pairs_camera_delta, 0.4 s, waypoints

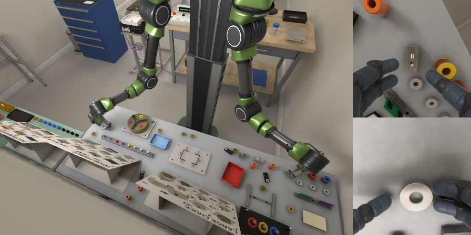R -500 64 1156, 5 58 81, 94 25 -24, 46, tips 0 -32 130, 12 31 131, -12 31 131. L 608 274 858, 4 58 82, 89 -40 24, 34, tips 0 26 146, 12 -25 146, -12 -25 146. Base. Camera 1808, -4 -58 -81

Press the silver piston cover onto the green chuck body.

R: position x=-16 y=-4 z=+7 rotation rx=+0.0 ry=+0.3 rz=-0.2 grip=+3 thumb thumb_x=+0 thumb_y=-3 thumb_z=+2 index index_x=+0 index_y=+0 index_z=+0 middle middle_x=+0 middle_y=+0 middle_z=+0 | L: position x=-1 y=+0 z=+0 grip=+1 thumb thumb_x=+0 thumb_y=+0 thumb_z=+0 index index_x=+0 index_y=+0 index_z=+0 middle middle_x=+0 middle_y=+0 middle_z=+0 | base forward=+0 left=+0 turn_left=+0.0
